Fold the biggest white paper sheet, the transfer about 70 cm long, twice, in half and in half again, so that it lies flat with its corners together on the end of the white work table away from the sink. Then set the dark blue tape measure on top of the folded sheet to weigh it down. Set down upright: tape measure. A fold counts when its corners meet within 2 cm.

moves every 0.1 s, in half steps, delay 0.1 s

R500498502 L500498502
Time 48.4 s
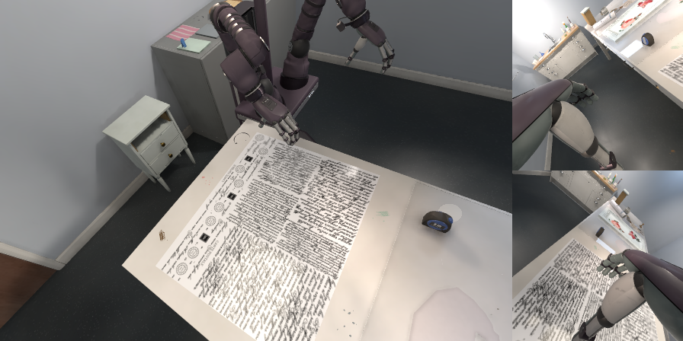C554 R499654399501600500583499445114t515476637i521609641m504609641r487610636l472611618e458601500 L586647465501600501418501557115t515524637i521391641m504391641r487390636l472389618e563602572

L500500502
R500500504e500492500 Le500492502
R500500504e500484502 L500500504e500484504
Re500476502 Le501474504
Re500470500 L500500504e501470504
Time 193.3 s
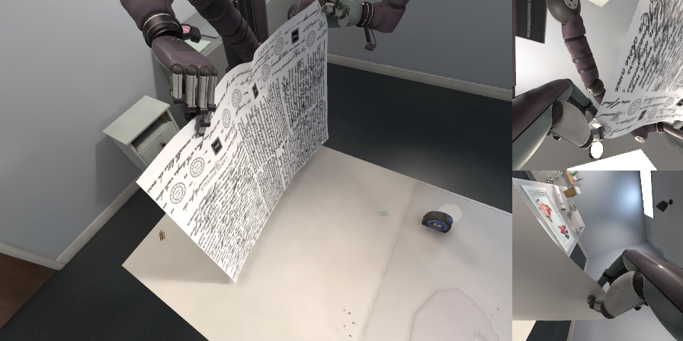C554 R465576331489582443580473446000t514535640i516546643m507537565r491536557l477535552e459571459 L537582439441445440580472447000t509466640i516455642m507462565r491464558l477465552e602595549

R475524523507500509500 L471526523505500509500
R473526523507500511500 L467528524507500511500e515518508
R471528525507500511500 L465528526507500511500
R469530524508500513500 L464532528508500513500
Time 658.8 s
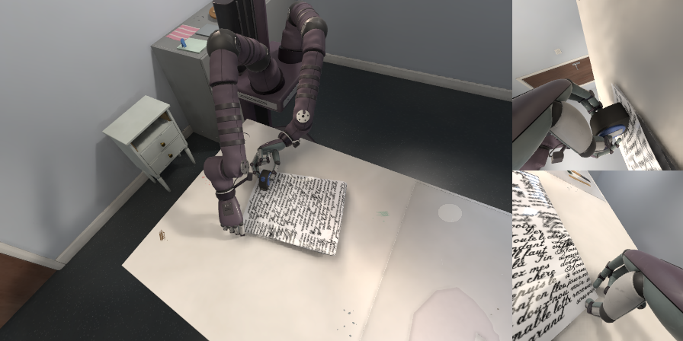C554 R460709339500600500518499402008t516527640i515566641m506535580r491532570l478532562e466592431 L483699385473538412595495469027t516482640i524441641m507440640r491463557l477465552e542624496

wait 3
L500494504
L500490504
L502488502
L502486502
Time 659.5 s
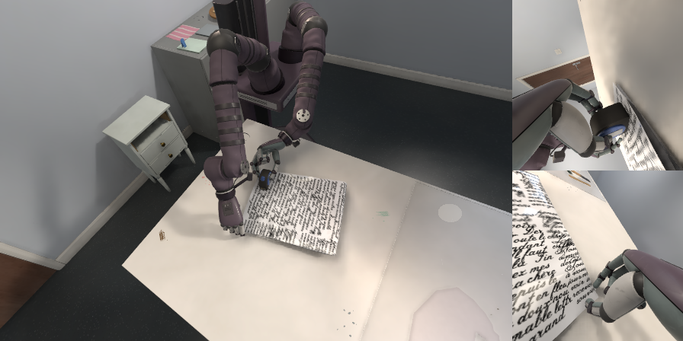C554 R460709339500600500518499402008t516528640i515566641m506535580r491532570l478532562e466592431 L483698385473538412595495469027t516482640i524441641m507440640r491463557l477465552e542623496

L502488502
L500488504
hold
hold
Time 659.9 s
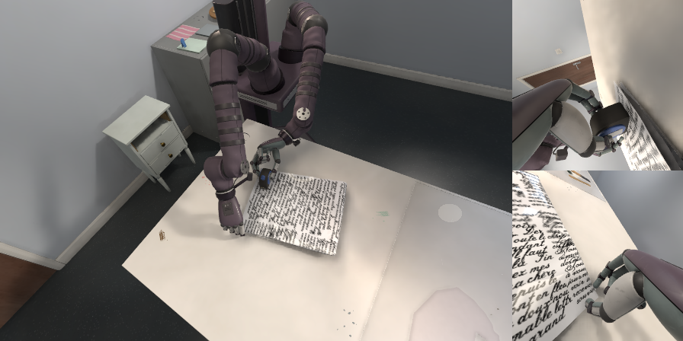C554 R460709339500600499518499402008t516528640i515566641m506535580r491532570l478532562e466592431 L483697385472538412595495468027t516482640i524441641m507440640r491463557l477465552e542622497

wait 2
Rt501506500
hold
Rt501506500
hold
Lt499483497m499508497l500499499
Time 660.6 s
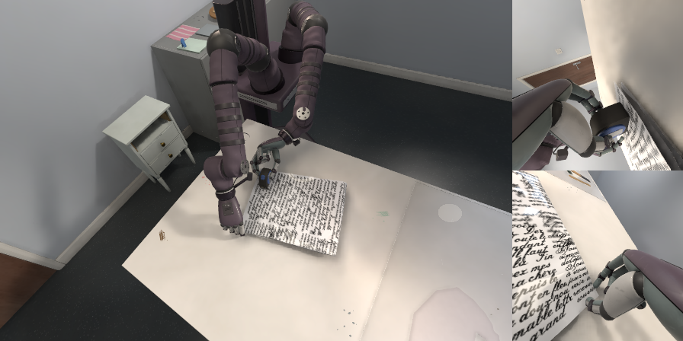C554 R459708339500600500518500402005t516531640i515567641m506535580r491532570l478532562e466592431 L483696385473538412595495469027t516482640i524441641m507440640r491463557l477465552e542621497

hold
hold
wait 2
L500500504
L500504504
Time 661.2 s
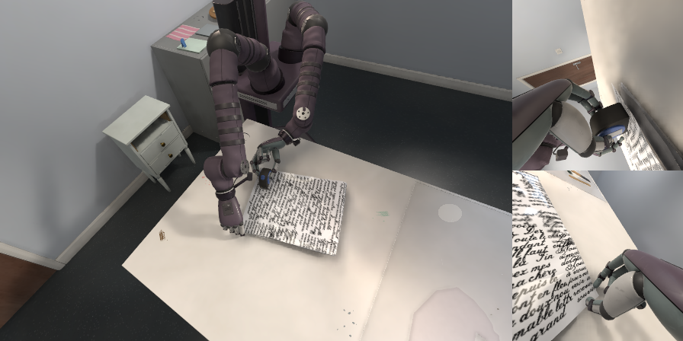C554 R459708339500600500518500402005t516531640i515567641m506535580r491532570l478532562e466592431 L483697385473538412595495469027t515482640i524441641m506440640r491463557l477464551e542622497

L500508504
L500508502
L500508502
L500506502
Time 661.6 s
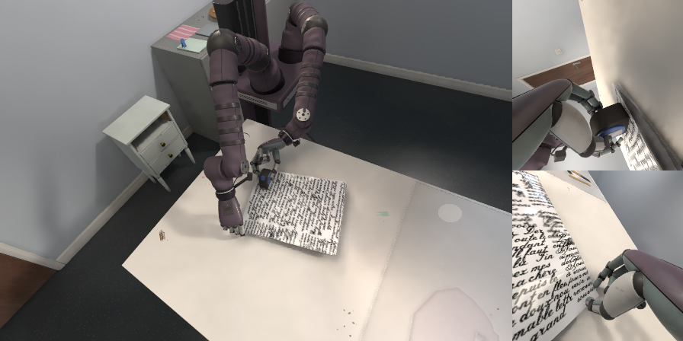C554 R459708339500600500518500402005t516531640i515567641m506535580r491532570l478532562e466592431 L483698385473538412595495469027t515482640i524441641m506440640r491463557l477464551e542623496

L500506502
L500504502
L500504504
hold
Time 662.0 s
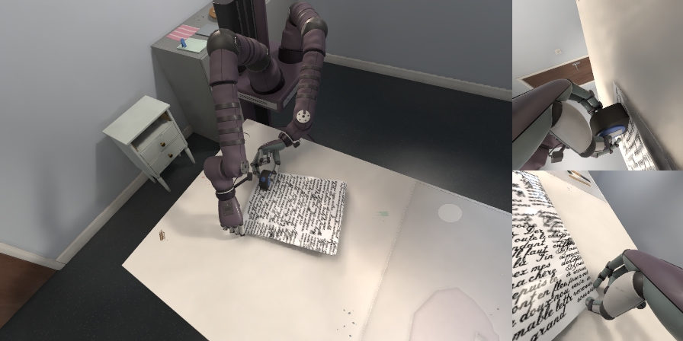C554 R459708339500600500518500402005t516531640i515567641m506535580r491532570l478532562e466592431 L483700384472538412595495468027t515482640i524441641m506440641r491463557l477464551e542624496

L500500504
L500500504
hold
hold
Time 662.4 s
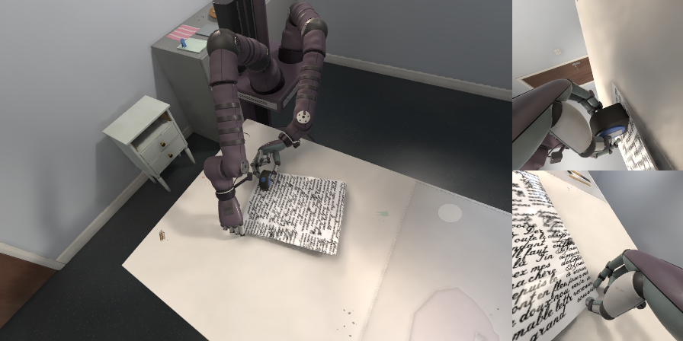C554 R459708339500600500518500402005t516531640i515567641m506535580r491532570l478532562e466592431 L483700385473538412595495469027t515482640i524441641m506440641r491463557l477464551e542624496

hold
hold
L500500502t500492499i499505499m500504499
Lt501500500i500501500m500501500
Lt500502500i500498500m500498500
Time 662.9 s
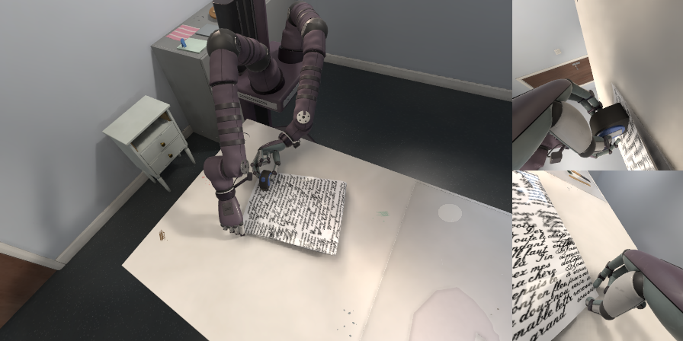C554 R459708339500600500518500402005t516531640i515567641m506535580r491532570l478532562e466592431 L483700385473538412595495469028t515483640i524441641m506440641r491463557l477464551e542624496

Lt500504500i500496500m500496500
Lt500509500i500487500m500487500r500502503l500501503
Lt500520499i500478500m500479500r500502506l500502505
Lt500513500i500482500r500502506l500502505
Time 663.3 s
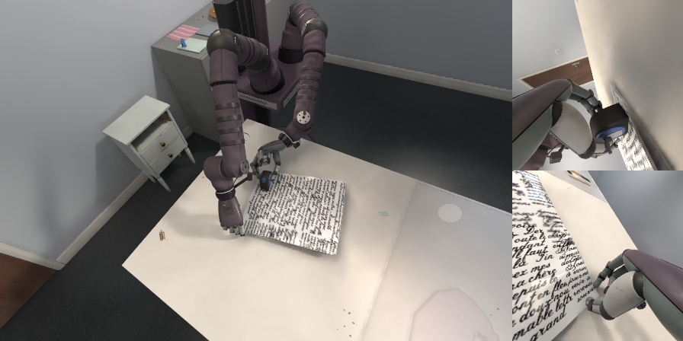C554 R460708339500600500518500402005t516531640i515567641m506535580r491532570l478532562e466592431 L483700385473538412595495469039t515488640i524435641m506434641r491464558l477464552e542625496

Lt500505499r500501507l500501506
Li500498500r500502506l501501505
Lt500498500r500502505l501502505
hold
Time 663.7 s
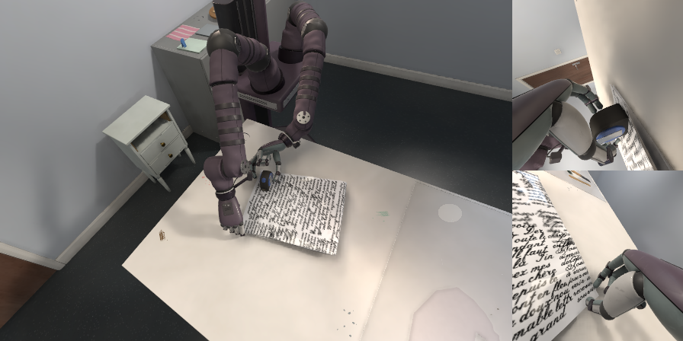C554 R459708339500600500518500402005t516531640i515567641m506535580r491532570l478532562e466592431 L483701385473538412595495469068t515499639i524417641m506417641r491467568l478467560e542625496

hold
Lr500500501
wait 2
R500496504 L504496517
R500488502 L508494531
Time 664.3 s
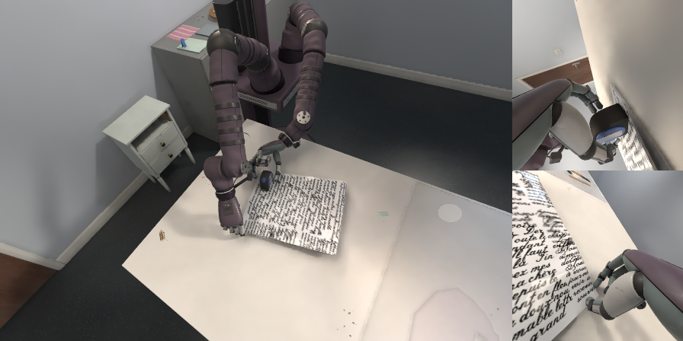C554 R459708339500600500518500402005t516531640i515567641m506535580r491532570l478532562e466592431 L483701385473538412595495468067t515499640i524417641m506417641r491468570l478468562e542625496

R500478502 L515490544
R500468502 L516488548
R498462504 L517486555
R500460504 L519486557
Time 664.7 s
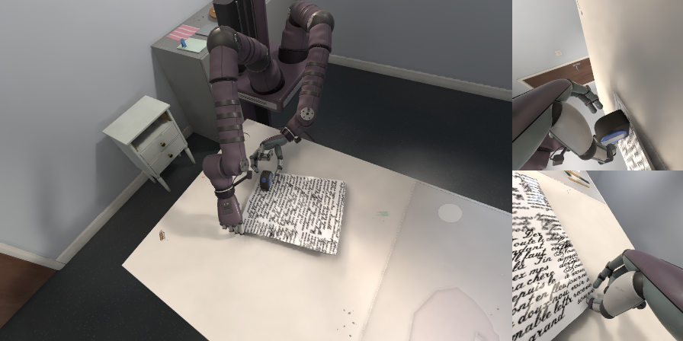C554 R459705339500600500518499402001t517534640i515566640m506535580r491532570l478532562e466591432 L486699392473538411595495469067t515499640i524417641m506417641r491468570l478468562e548619498

R500456504 L521480561e536456523
R500452502 L520476563
R498452504 L524474563498502498500
R498454502 L531476562496502498500
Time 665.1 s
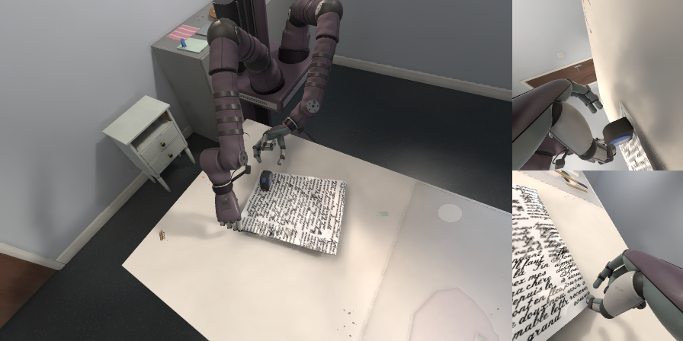C554 R459698339500600500518500402001t517534640i515566640m506535580r491532570l478532562e467587435 L489696402473537411595495469067t515499640i524417641m506417641r491468570l478468562e556611502

R501460504500502498500 L539476561493504495500
R503468504500504498500 L543478564491506495500
R505472505500506498500 L546480566489508493500
R510476503498508498500 L546482566487508492500
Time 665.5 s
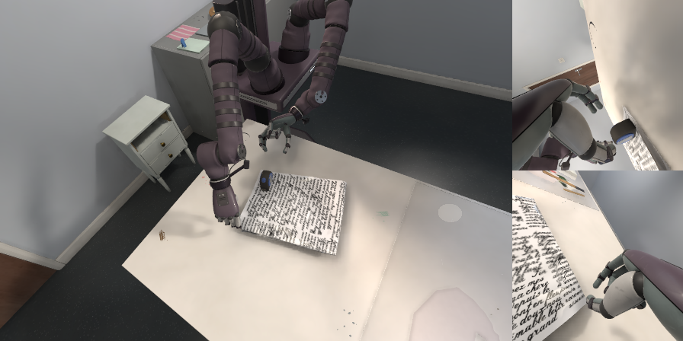C554 R460691339501600500516499401001t517534640i515566640m506535580r491532570l478532562e468583438 L497692414471534410594490466067t515499640i524417641m506417641r491468570l478468562e567603510

R516476504499510496500 L548482566487508492500
R519476506499510496500 L548480566487508492500
R527478507500510496500 L550478565487508492500
R534480506500510496500 L551478563487508492500
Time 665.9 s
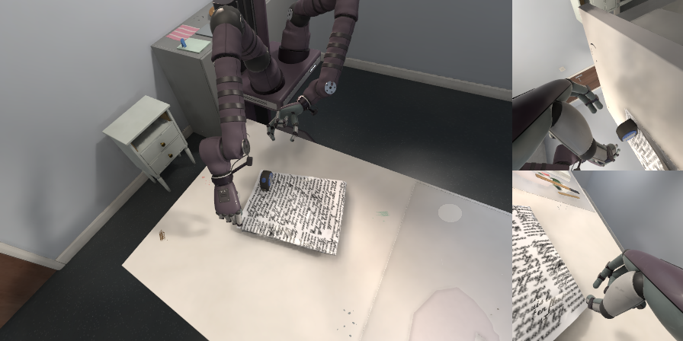C554 R463687339504600499510499400001t517534640i515566640m506535580r491532570l478532562e471581440 L506688426469528409591482463067t515499640i524417641m506417641r491468570l478468562e576598518

R539482507500510496500 L555480561487508492500
R545482508500510496500 L557484559487506492500
R547484508500510498500 L557484557487506492500
R551486508500510498500 L558486553487506492500
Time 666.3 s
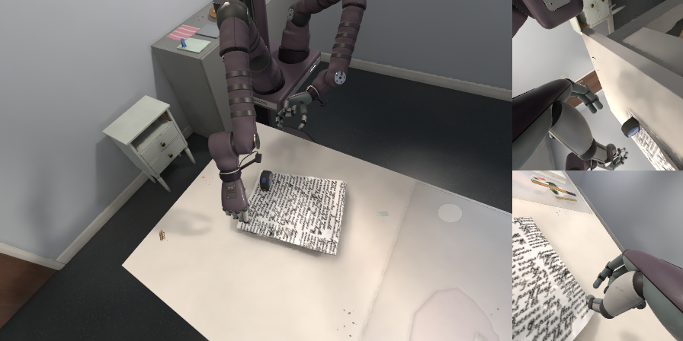C554 R470684340506600499504499400001t517534640i515566640m506535580r491532570l478532562e475579442 L514685435466522409589476461067t515499640i524417641m506417641r491468570l478468562e581594524

R552486506498508498500 L560486552487508492500
R554488507499508496500 L560486550487508492500
R556488507499508496500 L560486550489506493500
R557490509500508496500 L559486546489506495500
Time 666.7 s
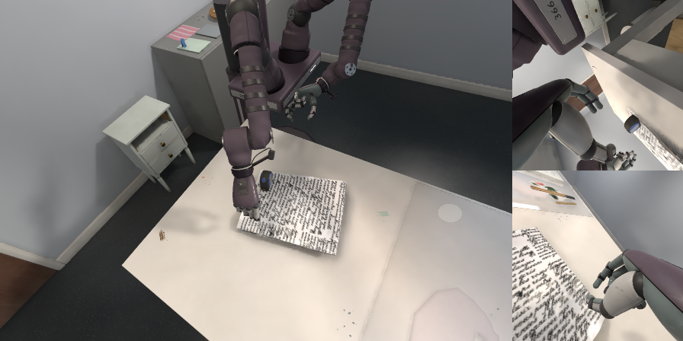C554 R479683341508600498499499400001t517534640i515566640m506535580r491532570l478532562e482577443 L525682444463517409586469460067t515499640i524417641m506417641r491468570l478468562e586590533

R557492509500508498500 L559486542491506495500
R555494509500508498500 L556488537491506495500
R553496509500506498500 L553490531491504495500
R549496508500506498500 L551492528491504495500
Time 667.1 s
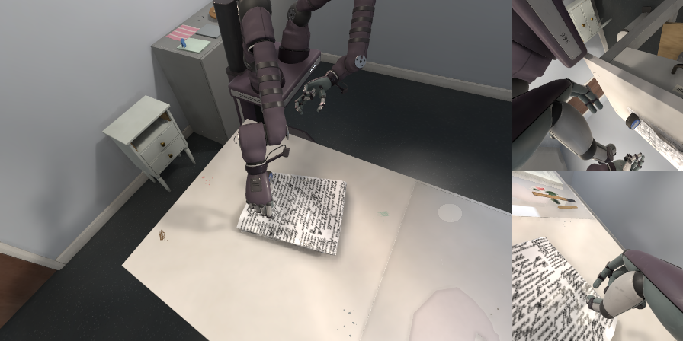C554 R490682342509600498494499400001t517534640i515566640m506535580r491532570l478532562e491576445 L535680451461512409583463459067t515499640i524417641m506417641r491468570l478468562e590587540

R545496508500506498500 L547494526493504495500
R542496505 L541494523493504495500
R528496503 L526494515
R514498504498502500500 L513498508
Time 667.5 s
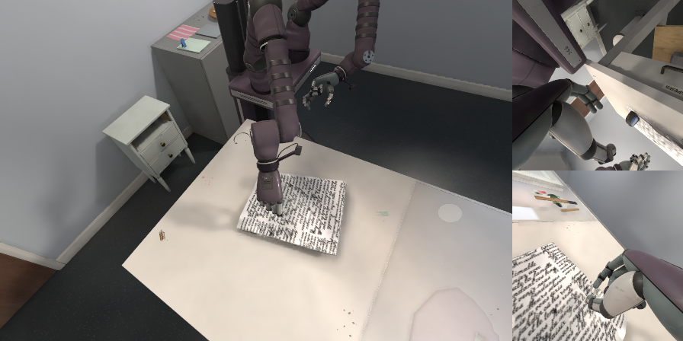C554 R498681343510599498491499400001t517534640i515566640m506535580r491532570l478532562e498576446 L543679455459509409581459459067t515499640i524417641m506417641r491468570l478468562e592586545

hold
L500498502
hold
R502498502t498485500i500499500
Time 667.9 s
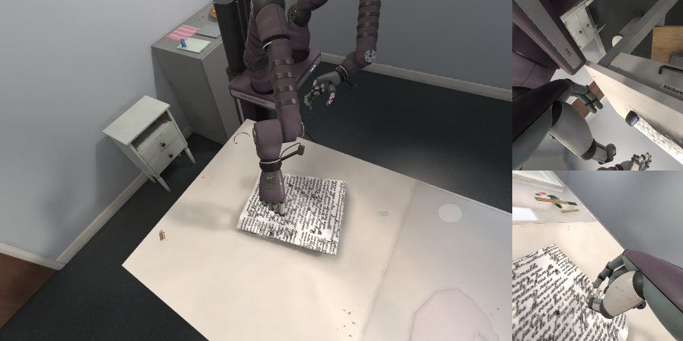C554 R499681343511599497490498401001t517534640i515566640m506535580r491532570l478532562e500576447 L544679455459509409581458459067t515499640i524417641m506417641r491468570l478468562e592586546

R510502499500502498500t498473500i500511500
R523506495500504498500t499464500i500523500
R533512492498508498500t500465500i500533500
R544516489498510498500t500468498i500533500
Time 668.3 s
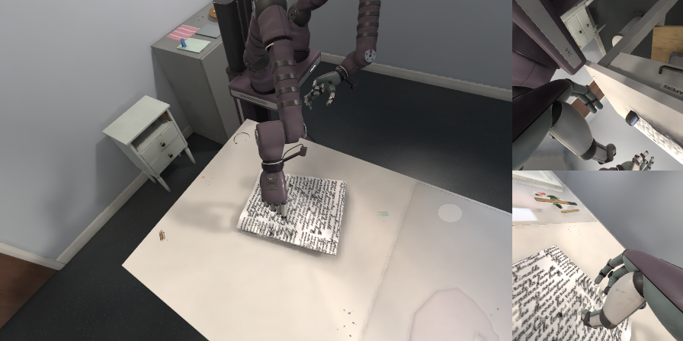C554 R502683341511599497488499401049t515497641i515588641m506535580r491532570l478532562e503578446 L544679455459509409581459459067t515499640i524417641m506417641r491468570l478468562e592586546

R550518488499512496500t500479497
R554520487497512496500t500488497
R556520485497512496500t500496499
R558520485497512496500
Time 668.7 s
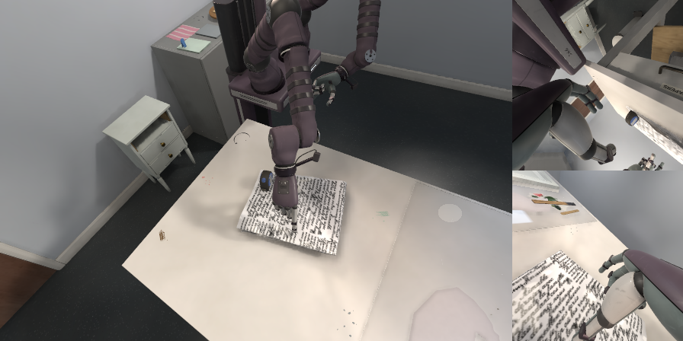C554 R510686339513599495481498402081t515476637i515609641m506535580r491532570l478532562e511581445 L544679455459509409581459459067t515499640i524417641m506417641r491468570l478468562e592586546

R559520483497512496500
R559520483497514496500
R560520483497514496500
R560520485497514496500
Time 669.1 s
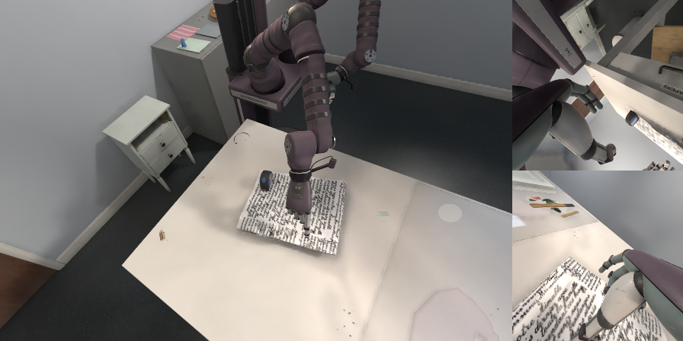C554 R521690335516598493473497404082t515475637i515609641m506535580r491532570l478532562e522588444 L544679455459509409581459459067t515499640i524417641m506417641r491468570l478468562e592586546

R556518487497512496500
R550518488499510496500
R544514489499508496500
R539510493499508496500
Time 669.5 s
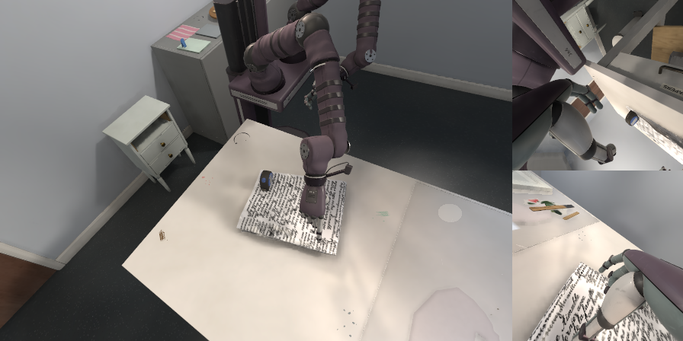C554 R531694332518598490467497406082t515475637i515609641m506535580r491532570l478532562e531596444 L544679455459509409581459459067t515499640i524417641m506417641r491468570l478468562e592586546

R525504497
hold
hold
R500498502
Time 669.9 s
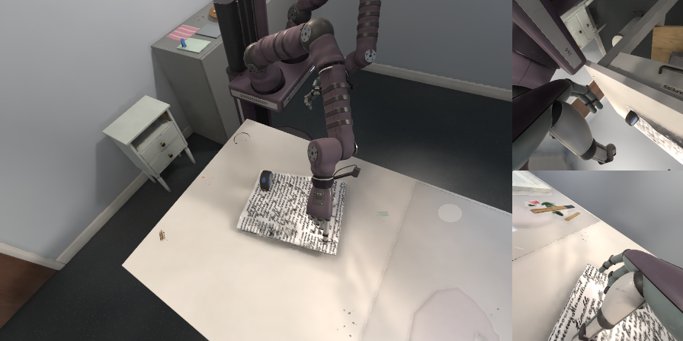C554 R535695331519598489464497407082t515475637i515609641m506535580r491532570l478532562e535600444 L544679455459509409581459459067t515499640i524417641m506417641r491468570l478468562e592586546

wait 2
R500502504
R500508504500498500500
R500516504
R500520502500496500500
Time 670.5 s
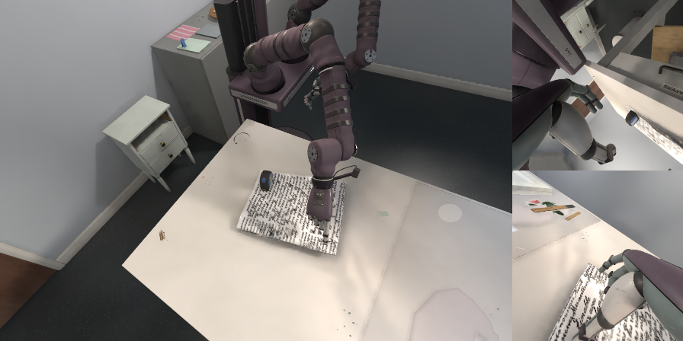C554 R535697331519598490464497407082t515475637i515609641m506535580r491532570l478532562e535601444 L544679455459509409581459459067t515499640i524417641m506417641r491468570l478468562e592586546

R502524502
R502524502
R502526500
R504526500
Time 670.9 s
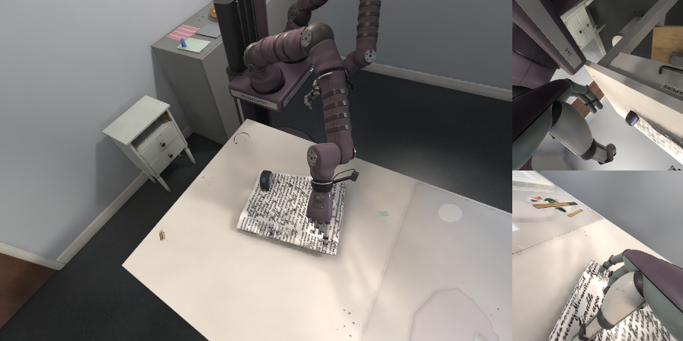C554 R536701331519598490466497406082t515475637i515609641m506535580r491532570l478532562e535603442 L544679455459509409581459459067t515499640i524417641m506417641r491468570l478468562e592586546

R504528502
R502526502
R500524502
R500522500
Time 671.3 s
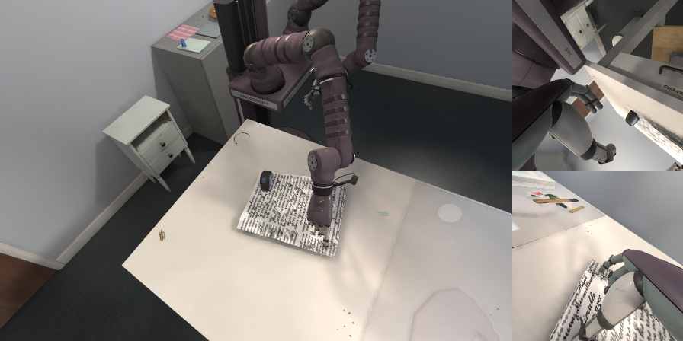C554 R536707331519598490466497406082t515475637i515610641m506535580r491532570l478532562e537607440 L544679455459509409581459459067t515499640i524417641m506417641r491468570l478468562e592586546

R500520500
R500518502
hold
Rt499502501
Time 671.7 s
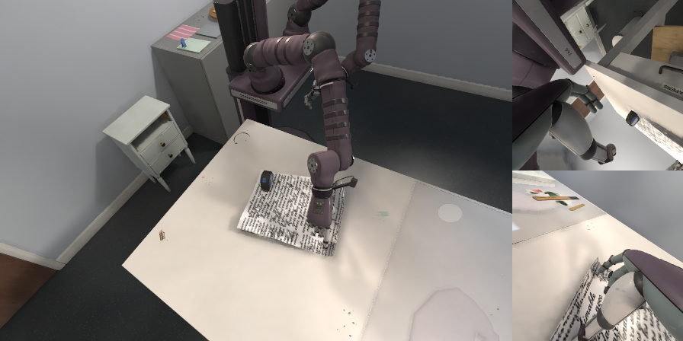C554 R536709331519598490466497406083t516473637i515608641m506535580r491532570l478532562e537608440 L544679455459509409581458459067t515499640i524417641m506417641r491468570l478468562e592586546

R500510504t499503501
hold
Ri500502499
Rt498503501
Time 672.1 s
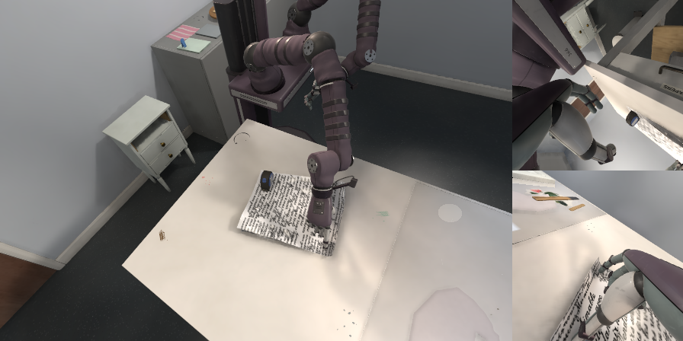C554 R536709330519598490466497406082t516474637i515609640m506535580r491532570l478532562e537609439 L544679455459509409581459459067t515499640i524417641m506417641r491468570l478468562e592586546

Rt498504501
Rt498504502i500502500
Ri500503500
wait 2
R500500504
R500488504t498504501
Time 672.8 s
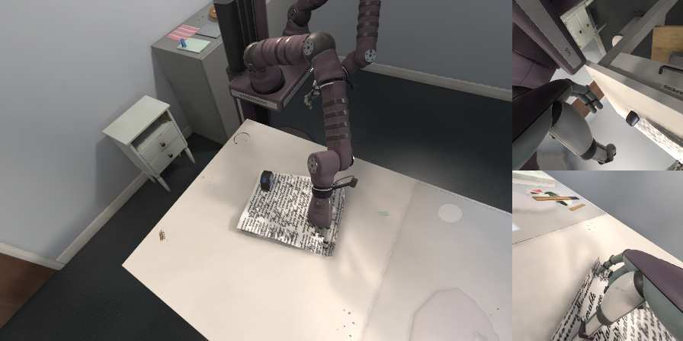C554 R537709331519598490465497406082t515475637i515609641m506535580r491532570l478532562e537608440 L544679455459509409581459459067t515499640i524417641m506417641r491468570l478468562e592586546

R500476504
R498466504
R498458504i501501500
R498456504i500499500
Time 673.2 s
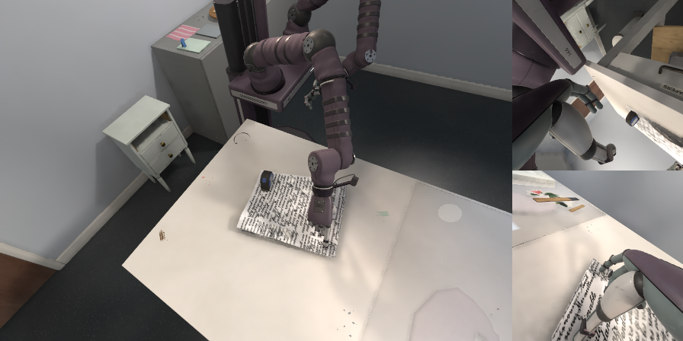C554 R536705331519598490466497406080t514478638i515611640m506535580r491532570l478532562e536605441 L544679455459509409581459459067t515499640i524417641m506417641r491468570l478468562e592586546

R498460504t501498499i500498500
R499464506t502497499
R504466519
R509468537
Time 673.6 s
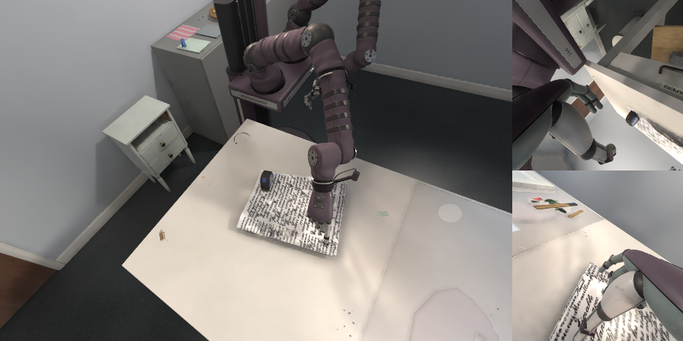C554 R536699331519598490466497406080t514477637i515609640m506535580r491532570l478532562e535602442 L544679455459509409581459459067t515499640i524417641m506417641r491468570l478468562e592586546

R515476554
R520486567
R523496573
R525500578
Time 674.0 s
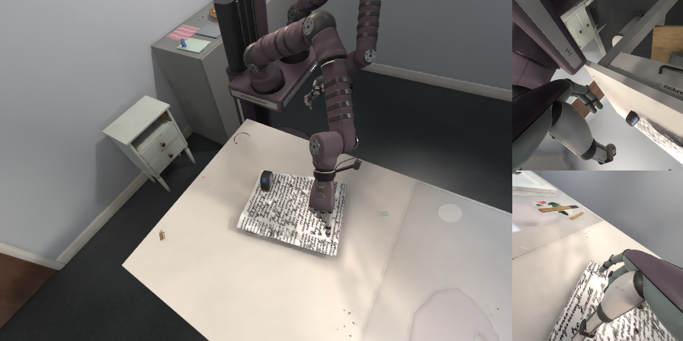C554 R539695340519598490466497406081t516476637i515609640m506535580r491532570l478532562e539596452 L544679455459509409581459459067t515499640i524417641m506417641r491468570l478468562e592586546

R521504575
R516504566
R507502541
R504500521
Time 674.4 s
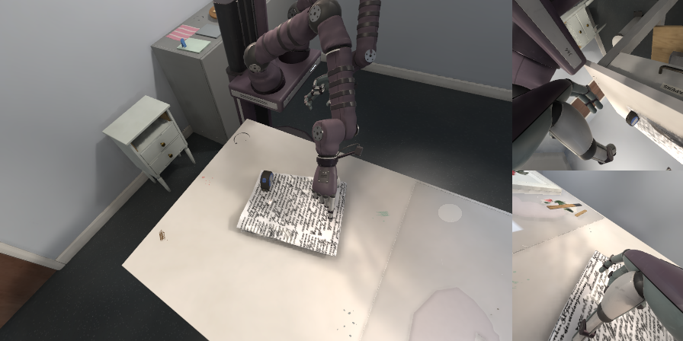C554 R543696353519598490466497406081t515476637i515609640m506535580r491532570l478532562e544593461 L544679455459509409581459459067t515499640i524417641m506417641r491468570l478468562e592586546

hold
hold
hold
hold
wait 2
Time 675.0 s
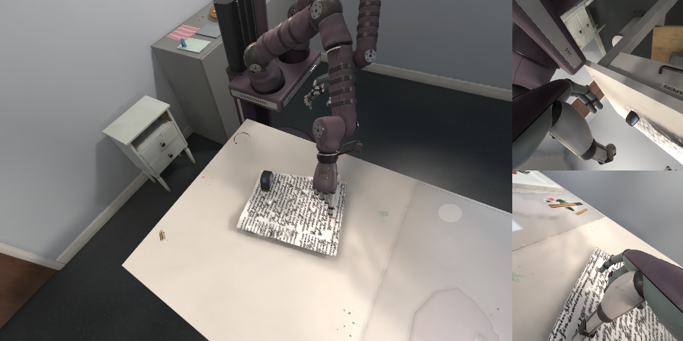C554 R543696354519598490466497406081t515476637i515609640m506535580r491532570l478532562e544593461 L544679455459509409581459459067t515499640i524417641m506417641r491468570l478468562e592586546

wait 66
R500504504
R500510504
R500518504
R500522502
R502526502
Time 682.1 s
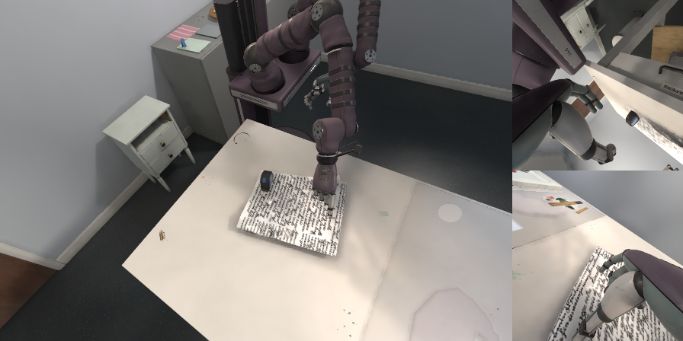C554 R543699354519598490466497406081t515476637i515609640m506535580r491532570l478532562e544594460 L544679455459509409581459459067t515499640i524417641m506417641r491468570l478468562e592586546

R500528504
R500528504
R500528502
R502528502
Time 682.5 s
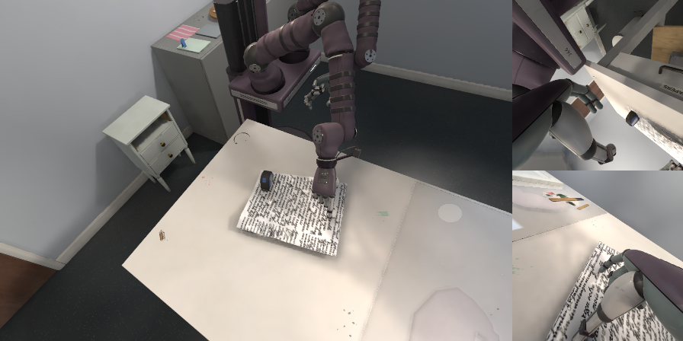C554 R543704354519598490466497406081t515476637i515609640m506535580r491532570l478532562e546597459 L544679455459509409581459459067t515499640i524417641m506417641r491468570l478468562e592586546

R502526502
R502522502
R502518502
R502512502
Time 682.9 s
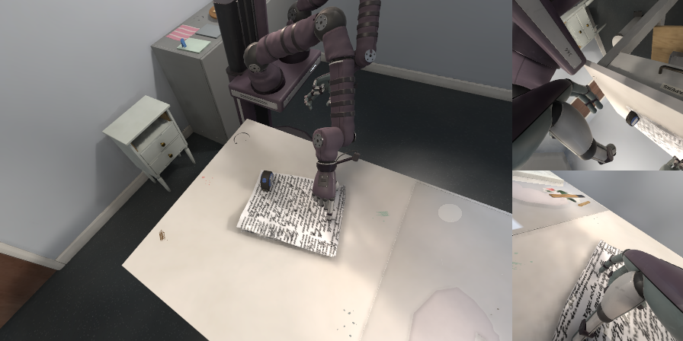C554 R543709354519598490466497406081t516476637i515609640m506535580r491532570l478532562e547600457 L544679455459509409581459459067t515499640i524417641m506417641r491468570l478468562e592586546

Rt499500500
hold
Ri500501501
Rt498501500
hold
Rt498499499
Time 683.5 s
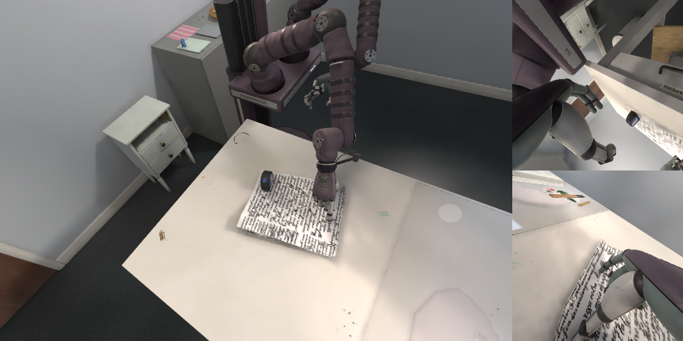C554 R544709354519598489465496406082t516475637i514609641m506535580r491532570l478532562e547601457 L544679455459509409581459459067t515499640i524417641m506417641r491468570l478468562e592586546

Rt498497499i501502500
hold
Ri501502499
Rt499499499
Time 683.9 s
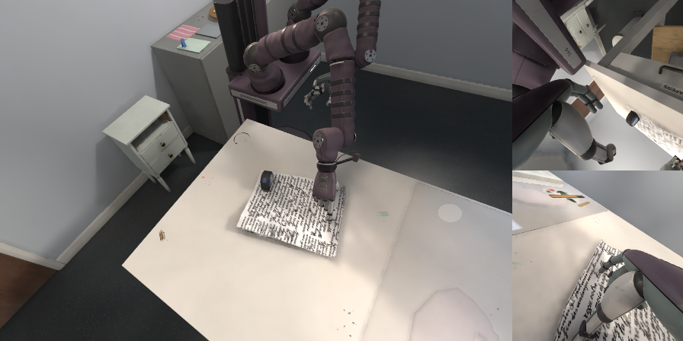C554 R544709354519598489465496406084t515473636i515609641m506535580r491532570l478532562e548601457 L544679455459509409581459459067t515499640i524417641m506417641r491468570l478468562e592586546

R500504502i501502499
R500494502
R500480502
R500466500i501502500
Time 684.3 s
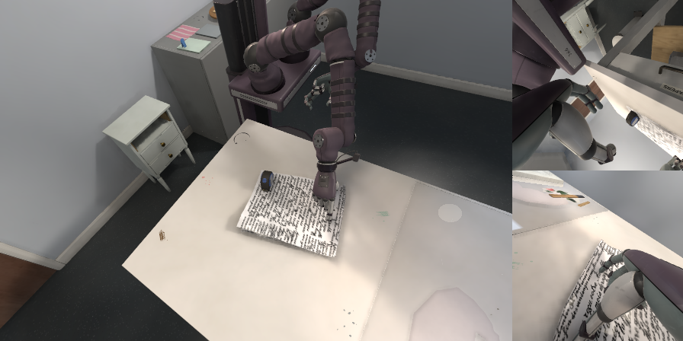C554 R544709354519598489465496406085t514473635i515610640m506535580r491532570l478532562e548601457 L544679455459509409581459459067t515499640i524417641m506417641r491468570l478468562e592586546

R500454500i501501500
R500446500t501502502i500499500
R500442502
R500440504t501502501
